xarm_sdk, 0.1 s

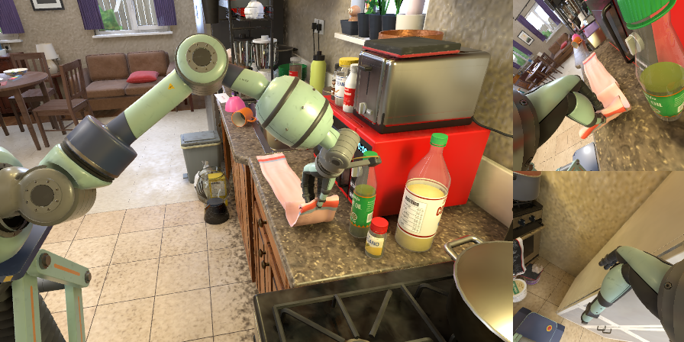R 315 5 362, 0 0 -100, 100 0 0, 96, tips 15 -12 123, 21 106 124, 4 106 125, -13 107 122. L -68 762 114, -1 -6 -100, 100 4 -1, 0, tips 15 -35 125, 22 -50 126, 4 -50 126, -12 -47 122. Camera 588 499 585, -87 14 -48, 18 98 -3
right.set_servo_cartesian([315.0, 5.1, 362.2, 180.0, 0.1, 89.9])
right.set_gripper_position(850)
right.move_thumb(14.9, -12.0, 123.1)
right.move_index(21.1, 105.6, 124.2)
right.move_middle(3.9, 106.3, 125.3)
right.move_ring(-12.6, 106.7, 121.6)
left.set_servo_cartesian([-67.9, 762.0, 114.2, -179.3, 3.7, 92.3])
left.set_gripper_position(0)
left.move_thumb(14.7, -35.3, 125.4)
left.move_index(21.9, -50.1, 125.6)
left.move_middle(3.8, -50.2, 125.9)
left.move_ring(-12.3, -47.0, 121.9)

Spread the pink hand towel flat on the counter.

right.set_servo_cartesian([315.1, 4.9, 362.2, 180.0, 0.1, 89.9])
left.set_servo_cartesian([-23.0, 762.6, 83.9, -179.5, 2.6, 92.1])
left.move_thumb(19.1, -71.3, 108.6)
left.move_index(18.1, -29.7, 116.0)
left.move_middle(4.9, -40.4, 121.0)
